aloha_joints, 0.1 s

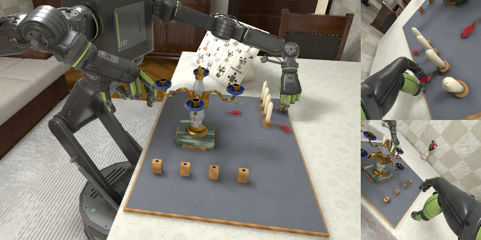R joints 73 102 -58 119 117 -57 -22, 373 -362 299, 14 11 -98, 77 61 17, 70, tips 15 4 124, 24 89 125, 6 89 125, -10 40 66, -21 39 60. L joints 68 34 -69 36 109 -67 -81, 617 298 34, 5 2 -100, -35 94 0, 12, tips 16 -32 123, 23 -59 125, 6 -59 125, -10 -41 60, -21 -40 55. Torso joints 399. Base. Camera 739 -794 616, -41 74 -54, 87 49 1
[1.184, 0.587, -1.211, 0.620, 1.910, -1.171, -1.422, 0.12, 0.016, -0.032, 0.123, 0.023, -0.059, 0.125, 0.006, -0.059, 0.125, -0.010, -0.041, 0.060, -0.021, -0.040, 0.055, 1.269, 1.781, -1.007, 2.077, 2.048, -0.999, -0.390, 0.73, 0.015, 0.004, 0.124, 0.024, 0.089, 0.125, 0.006, 0.089, 0.125, -0.010, 0.040, 0.066, -0.021, 0.039, 0.060, 0.399, 0.000, 0.000, 0.000]

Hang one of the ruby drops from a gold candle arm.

[1.213, 0.608, -1.269, 0.652, 1.954, -1.163, -1.403, 0.00, 0.015, -0.037, 0.123, 0.023, -0.057, 0.124, 0.006, -0.054, 0.123, -0.010, -0.042, 0.058, -0.021, -0.040, 0.055, 1.270, 1.780, -1.004, 2.076, 2.049, -1.002, -0.389, 0.73, 0.015, 0.004, 0.124, 0.024, 0.089, 0.125, 0.006, 0.089, 0.125, -0.010, 0.040, 0.066, -0.021, 0.039, 0.060, 0.398, 0.000, 0.000, 0.000]
